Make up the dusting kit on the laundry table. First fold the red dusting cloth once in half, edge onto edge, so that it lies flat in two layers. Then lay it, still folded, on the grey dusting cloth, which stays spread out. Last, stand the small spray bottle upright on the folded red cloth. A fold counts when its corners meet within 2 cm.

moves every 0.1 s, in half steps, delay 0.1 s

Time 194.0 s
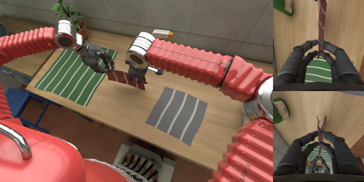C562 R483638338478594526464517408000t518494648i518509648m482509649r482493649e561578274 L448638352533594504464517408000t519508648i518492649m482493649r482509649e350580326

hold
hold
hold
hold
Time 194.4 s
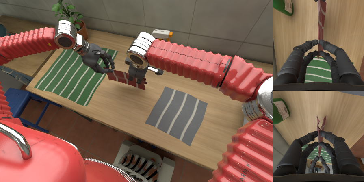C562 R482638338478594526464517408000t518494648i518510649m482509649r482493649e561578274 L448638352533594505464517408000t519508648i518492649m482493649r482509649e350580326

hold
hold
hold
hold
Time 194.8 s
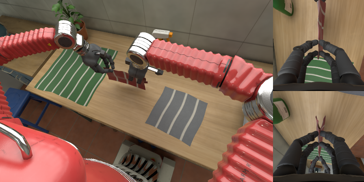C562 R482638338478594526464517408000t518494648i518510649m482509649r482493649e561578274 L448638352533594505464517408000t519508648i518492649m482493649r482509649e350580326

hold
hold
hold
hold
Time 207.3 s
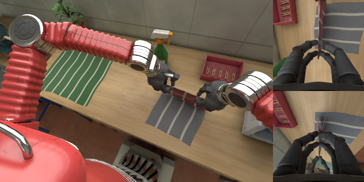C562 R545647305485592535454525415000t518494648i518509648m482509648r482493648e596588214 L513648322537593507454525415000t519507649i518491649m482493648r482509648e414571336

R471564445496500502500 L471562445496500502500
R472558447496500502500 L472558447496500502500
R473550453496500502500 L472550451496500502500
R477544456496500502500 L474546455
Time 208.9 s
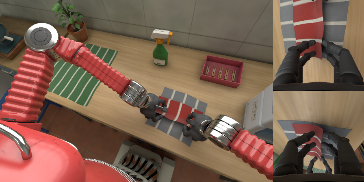C562 R536667287483593531454521414022t518480647i518519646m482519646r482481646e597597206 L504667305535594503453520414023t519520647i518481647m482481646r482519646e416580338

Lt500501500i500499500
hold
Lt500499500
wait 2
R497496495498500501500 L496496493
R493492488496500502500 L493492488496500502500e499492498
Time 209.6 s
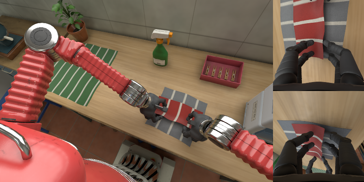C562 R536667287483594531454520414025t518479646i518520646m482520647r482480647e597597206 L503667304535594503454520414024t519520647i518480647m482480646r482520646e416580338

R491486482493500504500 L491486482493500504500e496486497
R489478479489500506500e498486501 L490478481489500506500
R492476484491500505500 L491476482
R495470491 L493470490t500502500i500498500m500499500r500501500
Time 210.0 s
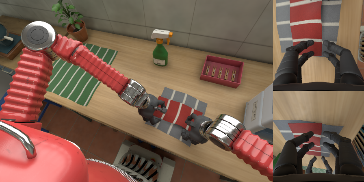C562 R534663283480595525453514413025t518479646i518520646m482520647r482480647e597595206 L501663301532595498453514413024t519520647i518480647m482480646r482520646e415576337

R500462491496500502500 L488466495496492500500t500505500i500495500m500495500r500505500
R505444488495500503500 L487452505492482497500t500509500i500491500m500492500r500508500
R509436482495500503500 L483450516484470495500t500511500i500489500m500489500r500511500
R514434475495500503500 L483454527479460495500t500511500i500488500m500488500r500512500
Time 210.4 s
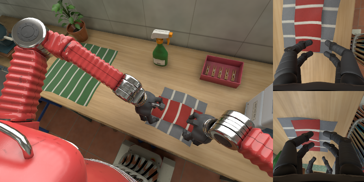C562 R535654281479595523453511412025t518479646i518520646m482520647r482480647e597592202 L499655302534594496464509407039t519528647i518473647m482473646r482527646e409573338

R523442470495500503500 L483460536477456494500t500511500i500488500m500488500r500512500
R531448465495500503500 L484466542477454494500t500511500i500488500m500488500r500512500
R537456462495500503500 L486472546475456495500t500512500i500488500m500488500r500512500
R542462460495500503500 L488474549473454496500t500512500i500488500m500488500r500512500
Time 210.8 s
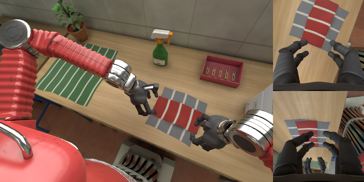C562 R541643274477595520453507412025t518479646i518520646m482520647r482480647e596593192 L496648310540591492496493400067t519542647i518459647m482459646r482541647e396575339

R546472458493500504500 L486478550473456496500i500491500m500490500r500509500
R549476456 L486482550473456496500i500494500m500494500r500506500e454512499
R549480456494500501500 L487484552473456496500e461512498
R549486456494498501500 L489484551471456497500e465514498
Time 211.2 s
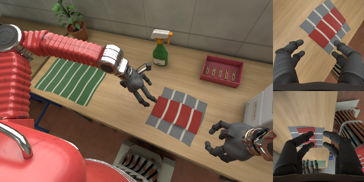C562 R551638265475595516453503412025t518479646i518520646m482520647r482480647e594596179 L493645321546588488527473408084t519550647i518450647m482450647r482550647e386578339

R547490460495500503500 L490486553470458498500e470512498
R540492465495500503500 L489486556470458500500e472516499
R528492476 L490486553470458500500e477516499
R518496483 L488490554469458501500e477516499
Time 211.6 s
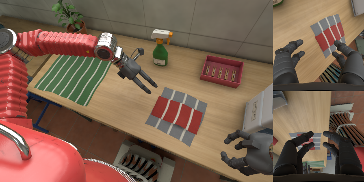C562 R559637257473595513453499412025t518479646i518520646m482520647r482480647e591599172 L491642332551585483553454429084t519550647i518450647m482450647r482550647e380581339

L489490556469460501500
L490490553469460501500
R499498498 L490492553467460502500
L491492557467460502500
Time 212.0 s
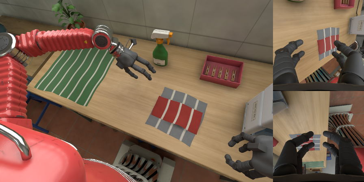C562 R560636257473595513453499412025t518479646i518520646m482520647r482480647e591600171 L489641344555581479570441460084t519550647i518450647m482450647r482550647e377584338

L493492556465460503500
L492494554465462503500
L493494556465462503500
L492494554465464503500
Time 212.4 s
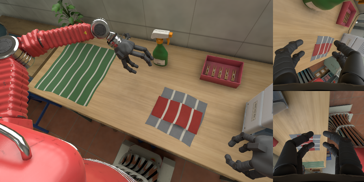C562 R560636257473595513453499412025t518479646i518520646m482520647r482480647e591600171 L488639356560576475578437497084t519550647i518450647m482450647r482550647e377587339

L494496553463464504500
L493496556462464504500e516508505
R499498498498500501500 L495496555463464506500
L495498555463464506500
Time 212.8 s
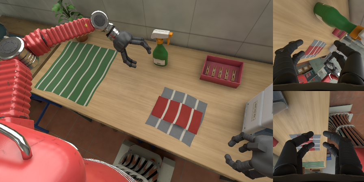C562 R560637257473595512453498412025t518479646i518520646m482520647r482480647e591600171 L487639368565571472576444534084t519550647i518450647m482450647r482550647e380589340

L497498554463466506500
L498500556461468507500
L500500556461468507500
L501504554461468507500
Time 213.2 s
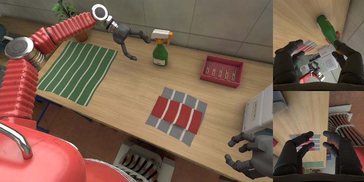C562 R560637257473595512453498412025t518479646i518520646m482520647r482480647e591600171 L487640381569565468564465568084t519550647i518450647m482450647r482550647e387593341

L505506552461470507500
L510512549459470508500
L520516537463474508500
L523520522468478508500
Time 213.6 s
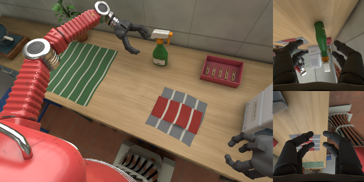C562 R560637257473595512453498412025t518479646i518520646m482520647r482480647e591600171 L489642389572560465552488585084t519550647i518450647m482450647r482550647e401598342

L520514508478484505500
L513508500486490503500
L505502497494494501500
hold
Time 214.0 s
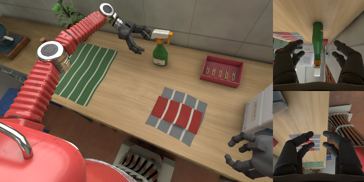C562 R560637257473595512453498412025t518479646i518520646m482520647r482480647e591600171 L492645390574557463545500590084t519550647i518450647m482450647r482550647e407601342

hold
hold
L512506489500498500500
L529518478501494502500
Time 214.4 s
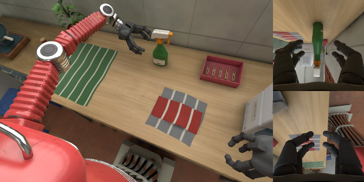C562 R560637257473595512453498412025t518479646i518520646m482520647r482480647e591600171 L493645390574557464544500590084t519550647i518450647m482450647r482550647e406601342

L545532469501492502500
L556538464500492500500
L562544463e521514498
L558538472
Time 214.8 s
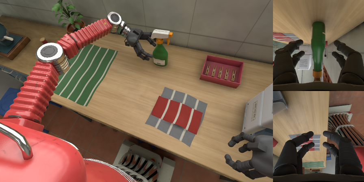C562 R560636257473595512453498412025t518479646i518520646m482520647r482480647e591600171 L506655382575558468539500592084t519550647i518450647m482450647r482550647e406603342

L542528480
L525516487
L511504494
hold
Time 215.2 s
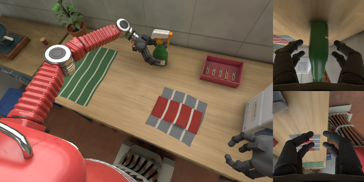C562 R560636257473595512453498412025t518479646i518520646m482520647r482480647e591600171 L510658380575557468539500592084t519550647i518450647m482450647r482550647e411606341

hold
Lt500497500i500501500m500502500r500498500
Lt500494500i500504500m500505500r500495500
hold
Lt500497500i500505500m500505500r500495500
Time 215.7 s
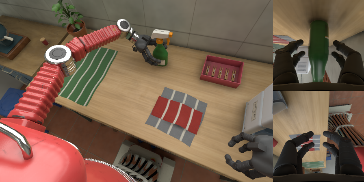C562 R560637257473595512453498412025t518479646i518520646m482520647r482480647e591600171 L510658380575557468539500592077t519545647i518452647m482453646r482547647e411606341

Li500505500m500505500r500495500
Li500505500m500505500r500495500
Lt500499500i500505500m500505500r500495500
Lt500497500i500505500m500505500r500495500
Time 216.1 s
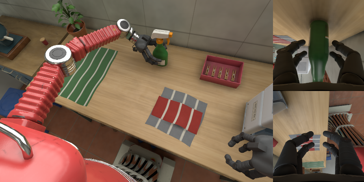C562 R560637257473595512453498412025t518479646i518520646m482520647r482480647e591600171 L510658380575557468539500592071t519544647i518458647m482459646r482542647e411606341

Lt500496500i500505500m500505500r500495500
Lt500496500i500505500m500505500r500495500
Lt500495500i500505500m500505500r500495500
Lt500495500i500505500m500505500r500495500
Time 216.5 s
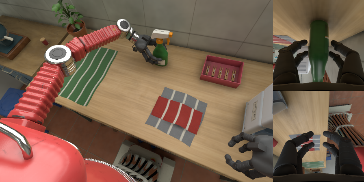C562 R560637257473595512453498412025t518479646i518520646m482520647r482480647e591600171 L510658380575557468539500592061t519540647i518463647m482464647r482536647e411606341

Lt500495500i500505500m500505500r500495500
Lt500495500i500505500m500505500r500495500
Lt500495500i500505500m500505500r500495500
Lt500494500i500505500m500501500r500495500
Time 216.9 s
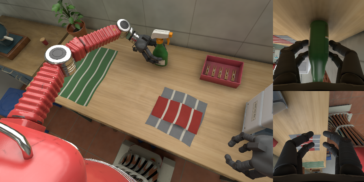C562 R560637257473595512453498412025t518479646i518520646m482520647r482480647e591600171 L510658380575557468539500592050t519534647i518468647m482469647r482531647e411606341

Lt500494500i500500499r500499500
Lt500494498i500508498m500508498r500492498
Lt500483495i500526492m500526492r500475492
Lt500472489i500541483m500541483r500461483
Lt500469487i500545479m500544479r500457479
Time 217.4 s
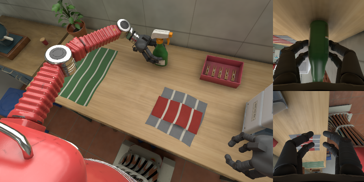C562 R560637257473595512453498412025t518479646i518520646m482520647r482480647e591600171 L511658380575557468539500592045t519530646i518470646m482471646r482529646e411606341

Li500544480m500543480r500457480
Lr500458480
Lt500470488
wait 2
L499490498
L498482496
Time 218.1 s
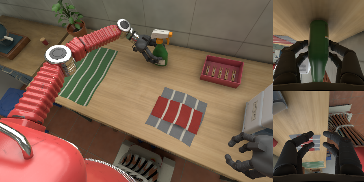C562 R560637257473595512453498412025t518479646i518520646m482520647r482480647e591600171 L510658380575558468539500592044t519529646i518470646m482471646r482528646e411606341

L500468491
R499496498 L502454483
L505446466
L505444450
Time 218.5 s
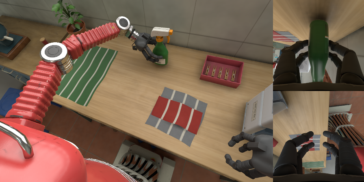C562 R561636257473595512453498412025t518479646i518520646m482520647r482480647e591600171 L511651377575558468539500592044t519529646i518470646m482471646r482528646e407601342

L509450432
L511456422
L511464415
L513468414
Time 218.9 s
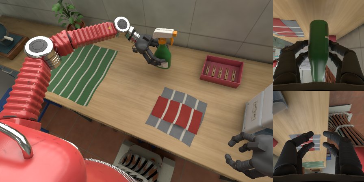C562 R561636257473595512453498412025t518479646i518520646m482520647r482480647e591600171 L514643362575558468539500592044t519529646i518470646m482471646r482528646e398592342

L513476409
L512482412
L513484409e497462495
L514488411
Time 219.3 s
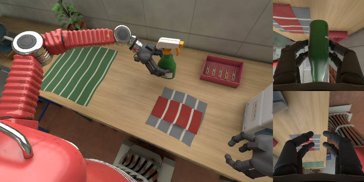C562 R560636257473595512453498412025t518479646i518520646m482520647r482480647e591599171 L517640341575557468539500592044t519529646i518470646m482471646r482528646e395585341

L515492408
L512500408
L512502412
L514508411
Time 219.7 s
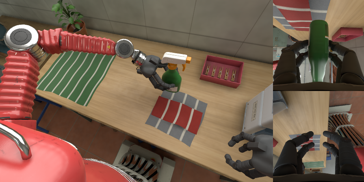C562 R560637257473595512453498412025t518479646i518520646m482520647r482480647e591599171 L520641324575557468539500592044t519529646i518470646m482471646r482528646e398578340

L513516418
L510524425
L508530437
L505534450
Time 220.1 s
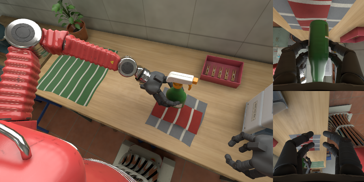C562 R560636257473595512453498412025t518479646i518520646m482520647r482480647e591599171 L523646309575557468539500592044t519529646i518470646m482471646r482528646e406574338

L505536466
L502536478
L501530488
L498524492
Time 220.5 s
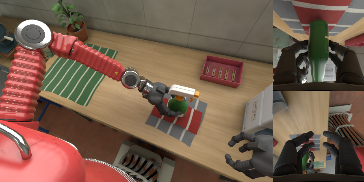C562 R561636257473595512453498412025t518479646i518520646m482520647r482480647e591599171 L524655304575557468539500592044t519529646i518470646m482471646r482528646e411577338

L498514496
L499506498
hold
L499496498
